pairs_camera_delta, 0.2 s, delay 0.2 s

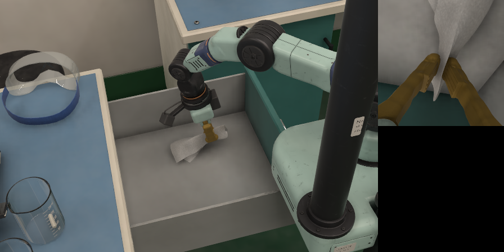R 51 19 1164, 27 65 71, -20 -68 70, 5. Camera 889, -7 -70 -71

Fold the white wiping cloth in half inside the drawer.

position x=-1 y=-5 z=-7 rotation rx=-0.9 ry=-1.2 rz=+1.3 grip=+1
